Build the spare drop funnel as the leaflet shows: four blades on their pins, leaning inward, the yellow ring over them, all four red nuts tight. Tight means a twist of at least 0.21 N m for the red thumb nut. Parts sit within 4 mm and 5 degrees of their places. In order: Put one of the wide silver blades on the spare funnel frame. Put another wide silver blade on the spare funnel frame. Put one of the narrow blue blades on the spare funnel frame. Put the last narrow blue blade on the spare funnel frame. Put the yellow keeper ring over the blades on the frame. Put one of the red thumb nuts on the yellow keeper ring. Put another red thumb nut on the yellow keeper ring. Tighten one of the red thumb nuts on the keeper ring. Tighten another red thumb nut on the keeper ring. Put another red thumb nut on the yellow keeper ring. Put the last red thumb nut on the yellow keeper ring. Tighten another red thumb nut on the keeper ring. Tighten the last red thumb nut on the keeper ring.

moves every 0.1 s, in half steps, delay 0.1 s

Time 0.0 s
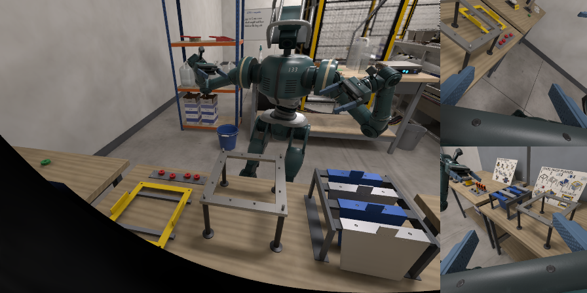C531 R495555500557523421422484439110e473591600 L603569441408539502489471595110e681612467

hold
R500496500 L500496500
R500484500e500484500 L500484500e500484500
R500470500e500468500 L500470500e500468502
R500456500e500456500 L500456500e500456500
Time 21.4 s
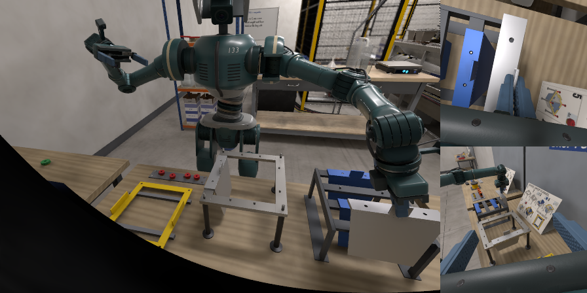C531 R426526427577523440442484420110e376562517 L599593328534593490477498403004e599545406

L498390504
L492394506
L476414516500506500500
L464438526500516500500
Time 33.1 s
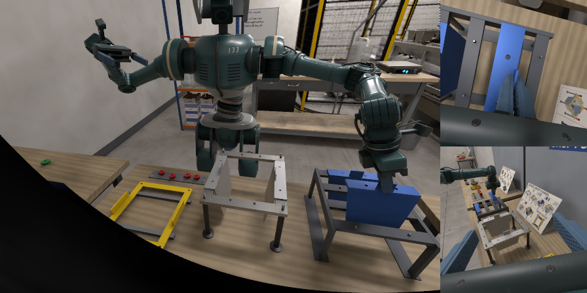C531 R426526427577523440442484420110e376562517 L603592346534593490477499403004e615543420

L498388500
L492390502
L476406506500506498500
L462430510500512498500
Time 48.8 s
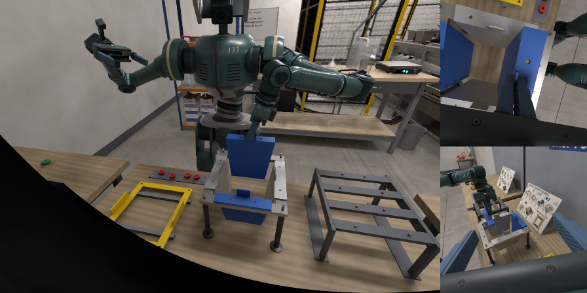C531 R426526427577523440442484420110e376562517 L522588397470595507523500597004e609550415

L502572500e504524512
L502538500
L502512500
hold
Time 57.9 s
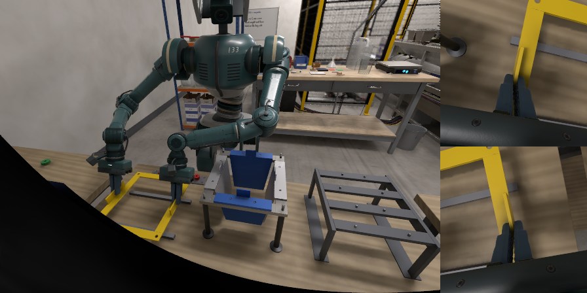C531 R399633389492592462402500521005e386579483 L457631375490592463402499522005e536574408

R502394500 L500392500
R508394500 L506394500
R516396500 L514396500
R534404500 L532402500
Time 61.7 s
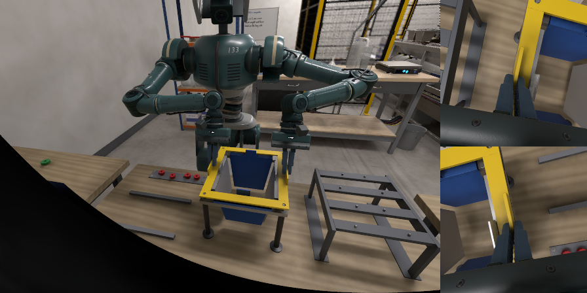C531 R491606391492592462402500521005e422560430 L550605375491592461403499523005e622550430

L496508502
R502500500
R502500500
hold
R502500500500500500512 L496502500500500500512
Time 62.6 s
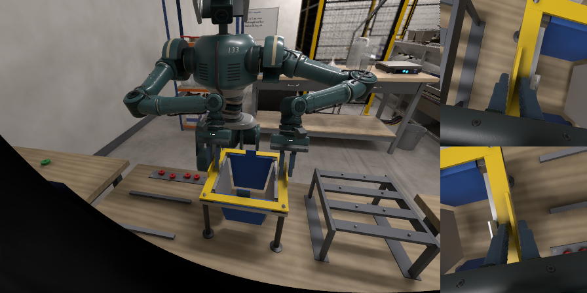C531 R492607391491592462402499520017e422561431 L549606375490592461403499522017e622551430

hold
hold
R500474500500498500500 L500472500502502500500
R496446500502494500500 L496446502502506500500
R478440502504484502500 L478434514502514496500
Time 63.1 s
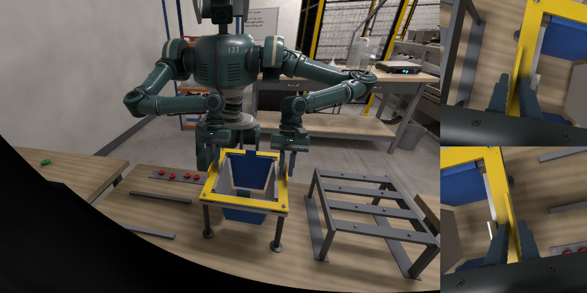C531 R492606391492592462402499520017e422561430 L549605376490592462403499523017e622550430

R458454506508474504527 L458444528504522494527
R450476507510468506500 L434466539506526492500
R450494507512464506500 L419488549506528492500
R442508509512462504500 L411500555506530492500
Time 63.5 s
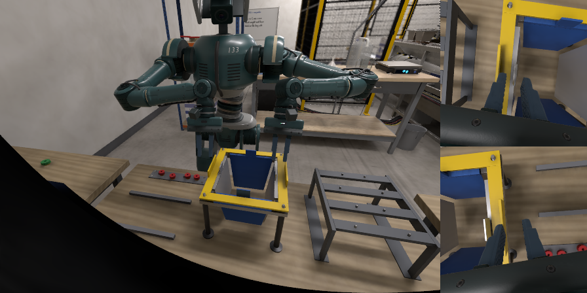C531 R485596392495594465400496504031e414554432 L541593381488593465407502536027e618550425

R428510511512464504500 L409502557506528494500e427524437
R420512513512464504500 L407500557506526494500
R418512513510462506500 L407500557506526492500
R418512513510462506500 L407502559508528492500
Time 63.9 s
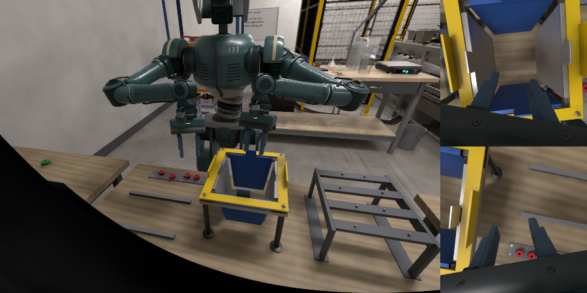C531 R471598394500596473403493477044e401552439 L523593393487595472416505555044e603556412

R418512513512464506500 L407502559508528494500
R418510511512464506500 L407500557506526494500e393502455
R416510511512462506500 L409500557506526494500e392478457
R416512511512462504500 L409500557506528494500e390462463
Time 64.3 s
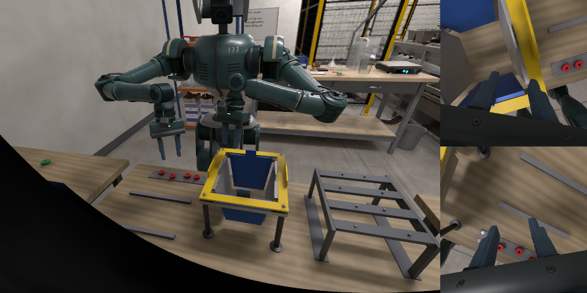C531 R453600397502598481413492451044e389550450 L503594405487597479429506570044e581559401

R416512513510464504500 L409502557506528494500e388470475
R416512513510464506500 L411506557506530494500
R418512513512462506500 L415512555508532492500
R418510511512462506500 L423526549508532492500
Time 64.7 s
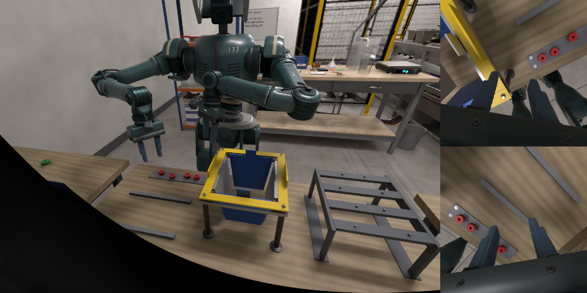C531 R436603399502599490430495429044e381548460 L484594418489598486445506584044e558554396

R420510511510464506500 L434542543508532492500
R430508511508470504500 L448566535506532494500
R448506507508476504500 L460586528506530494500
R472504504504486502500 L478600516506528494500
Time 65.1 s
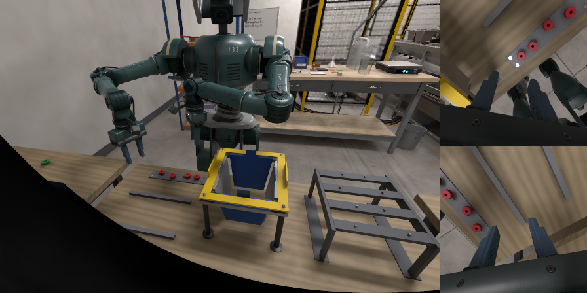C531 R418605402500600499452499413044e377546467 L469605428493600494469504595044e540559400

L492606506506528494500
R500500500 L502608502506526494500
L502604502506526494500
L502586500504520496500
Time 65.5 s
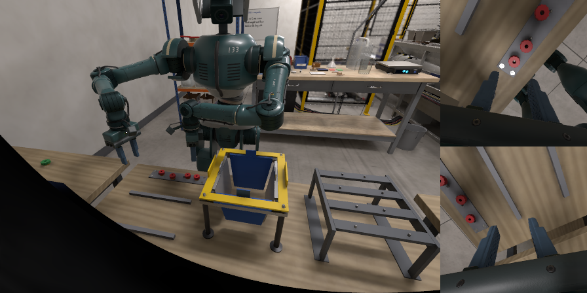C531 R416606402500600500455500411044e377546468 L467625429497600499486501599044e538566403

L500564500502512498500
L500536500
hold
hold
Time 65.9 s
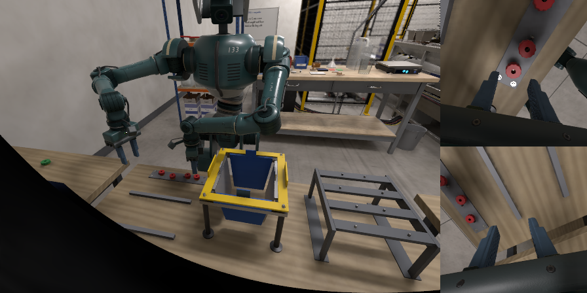C531 R416606402499600500455500411044e377546468 L467639429500600501496499600044e538571406

hold
hold
L502516500
L502534500
L502542500
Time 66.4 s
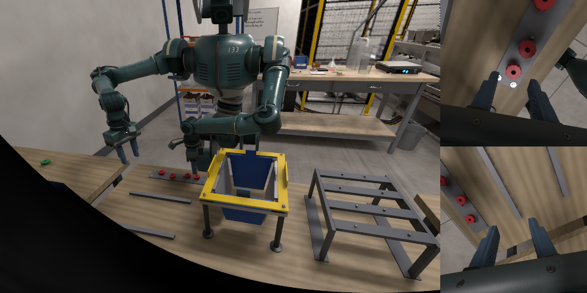C531 R416606402499600500455500411044e377546468 L467640429499600501496499600044e538571406

L500540500
L500536500
L500532500
L500518500
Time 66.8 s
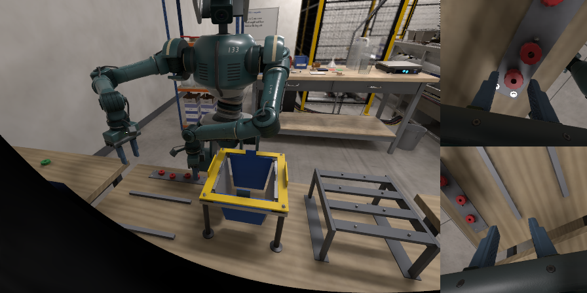C531 R416606402499600500455500411044e377546468 L468649429500600501496499600044e537575408

hold
L500500500
L500500500500500502460
L500500500500500500460
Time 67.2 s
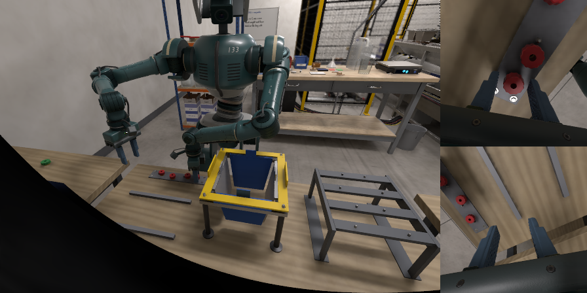C531 R416606402499600500455500411044e377546468 L468651429499600501496499600044e538576409

L500500500500500500460
L500500500500500500465
hold
hold
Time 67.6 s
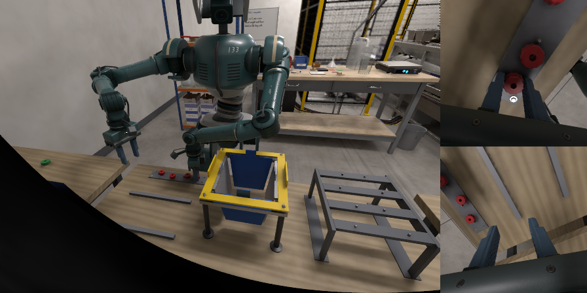C531 R416606402499600500455500411044e377546468 L468651429499600501496499600027e538576409

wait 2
L500484500
L500462500500496500500
L500436500500484500500
L500418500502472500500
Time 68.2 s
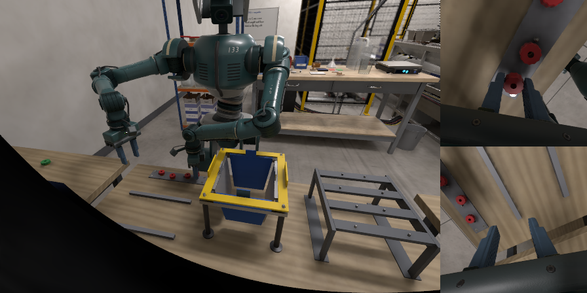C531 R416606402499600500455500411044e377546468 L468646429499600501493499600027e538575408

L500404500502466500500
L500396500500462498500
L500392500500462498500
R502502504 L502392500500462500500
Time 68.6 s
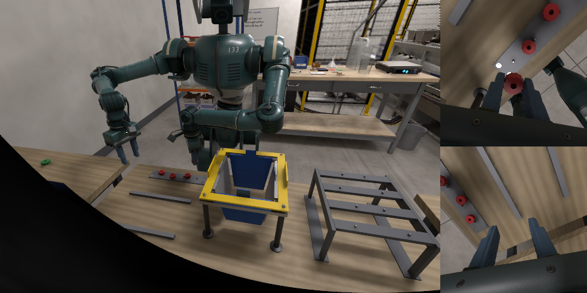C531 R416606402500600500455500411044e377546468 L468625429499600501469499595027e539569404

R514512518 L510398498500460500500
R530526536 L518404494500460498500
R543538554e496508514 L534416490500462498500e520452478
R553546567 L548430489500462500500e538432470
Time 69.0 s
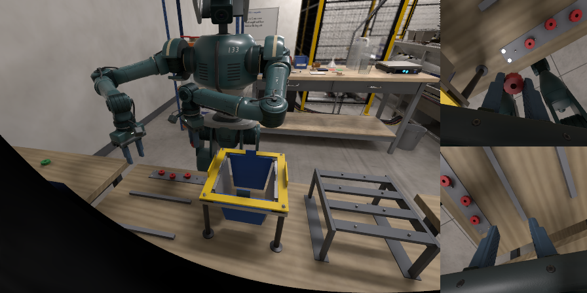C531 R420609407500600500455500411044e376547469 L471604429499600501443499582027e539561400

R559546569 L556448489500460500500e550436473
R559548571 L562464487502460498500e558462483
R555552569 L572478485502462498500
R553558565 L584488481500462500500
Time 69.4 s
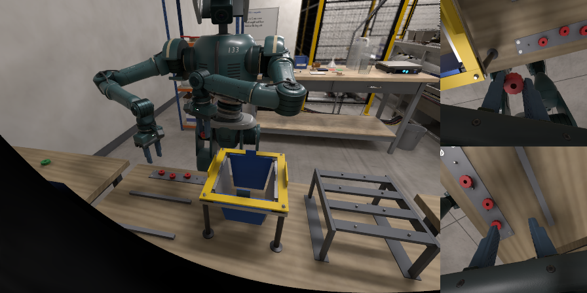C531 R432619422500600500455500411044e376551472 L483594426499600501423499563027e549550395

R545570555502500502500 L596496479500460500500
R534580540 L604500477500460498500
R520576522500500500500 L606500475500462498500
R508560510 L606500475500462500500
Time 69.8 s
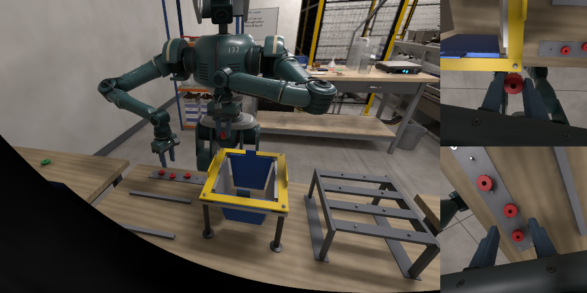C531 R441634432499600500455500411044e378559472 L503593421499600500408499539027e571550396

R502534504 L606500477502462500500
L604500477502462498500
L604500475500460498500
L604500473500460498500
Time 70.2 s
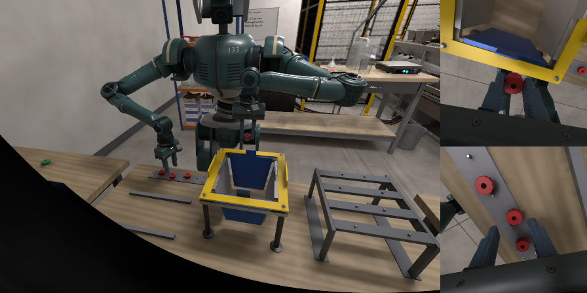C531 R441640433499600500455500411044e380563472 L528593415499600500400499508027e603547409

L602502475500462500500
L596502479500462500500
L582510485500464498500
L564520487500466498500
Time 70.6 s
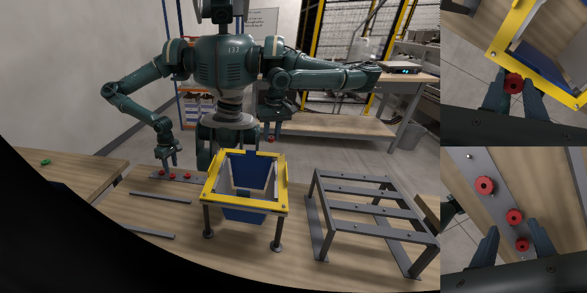C531 R441640433499600500455500411044e380562472 L546593411498600500401498483027e619543423

L544536490500472500500
L528544494500478500500
L512532498
L502514498500496500500
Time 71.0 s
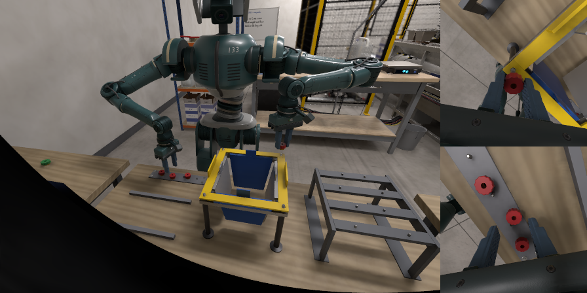C531 R441640433499600500455500411044e380562472 L554601409499600500406499465027e626541434

L500502500
hold
R500502500
R500518500
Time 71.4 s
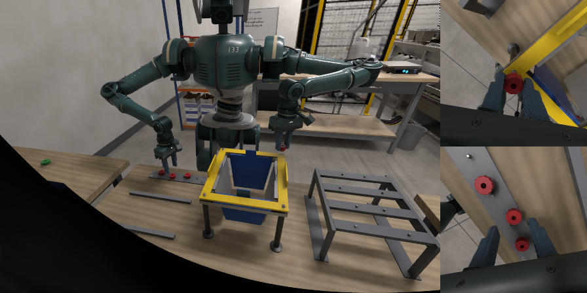C531 R441640433499600500455500411044e380562472 L555601409499600500407499464027e626541434

R500534500
R500542500
R500540502
R500536500
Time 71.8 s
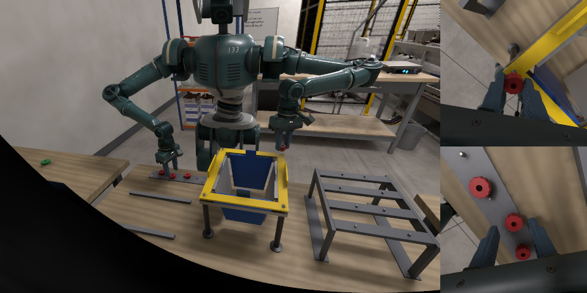C531 R441648433499600500455500411044e382566472 L555601409499600500407499465027e626541434

R500532500
R500518500
hold
R500500500
